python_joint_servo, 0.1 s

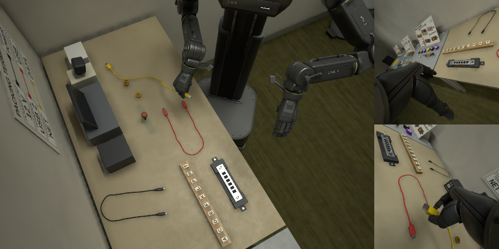R joints -25 11 -15 128 -19 -72 38, 342 -184 140, 0 0 -100, 95 -30 0, 4, tips 14 27 104, 15 51 105, 5 38 52, -9 36 47, -18 35 43. L joints 32 55 -55 129 24 -78 64, 445 190 253, 0 0 -100, -100 0 0, 81, tips 13 10 103, 18 -89 104, 3 -89 105, -11 -90 102, -24 -88 86. Torso joints 865. Base. Camera 959 -38 1198, -41 -9 -91, -23 97 1
right.servo_j([-0.431, 0.191, -0.268, 2.236, -0.332, -1.252, 0.665])
right.gripper.move(0.004)
right.move_thumb(0.014, 0.027, 0.104)
right.move_index(0.015, 0.051, 0.105)
right.move_middle(0.005, 0.038, 0.052)
right.move_ring(-0.009, 0.036, 0.047)
right.move_little(-0.018, 0.035, 0.043)
left.servo_j([0.556, 0.957, -0.957, 2.245, 0.417, -1.367, 1.112])
left.gripper.move(0.081)
left.move_thumb(0.013, 0.010, 0.103)
left.move_index(0.018, -0.089, 0.104)
left.move_middle(0.003, -0.089, 0.105)
left.move_ring(-0.011, -0.090, 0.102)
left.move_little(-0.024, -0.088, 0.086)
torso.move(0.865)
base.move(0.000, 0.000, 0.000)

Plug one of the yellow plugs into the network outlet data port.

right.servo_j([-0.409, 0.180, -0.278, 2.221, -0.337, -1.259, 0.663])
right.gripper.move(0.000)
right.move_thumb(0.019, 0.051, 0.094)
right.move_index(0.017, 0.029, 0.095)
